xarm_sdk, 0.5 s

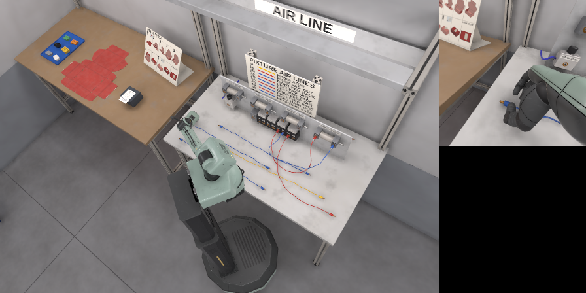R 2 808 26, -24 36 -90, 83 56 0, 11, tips 23 35 129, 23 78 130, 8 52 89, -13 48 80. Base. Camera 40 -617 1925, 4 51 -86, 93 -33 -15
arm.set_servo_cartesian([1.9, 808.2, 26.1, 179.8, -25.7, 124.0])
arm.set_gripper_position(84)
arm.move_thumb(22.6, 34.8, 128.9)
arm.move_index(23.3, 78.3, 130.4)
arm.move_middle(8.2, 52.3, 89.3)
arm.move_ring(-13.4, 48.4, 79.8)
base.move(0.0, 0.0, 0.0)

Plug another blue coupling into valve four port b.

arm.set_servo_cartesian([-0.7, 812.2, 18.8, 179.8, -26.0, 123.8])
arm.set_gripper_position(87)
arm.move_thumb(22.7, 34.7, 128.9)
arm.move_index(23.2, 78.6, 131.0)
arm.move_middle(8.2, 52.4, 88.7)
arm.move_ring(-13.4, 48.4, 79.9)
